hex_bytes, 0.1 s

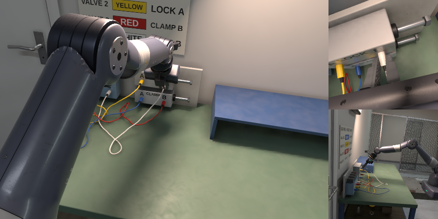R 26 425 786, 12 81 57, 98 0 -20, 12. Base. Camera 555, 3 56 83, 100 -6 0

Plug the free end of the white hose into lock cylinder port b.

800800800800800800AFB800800800
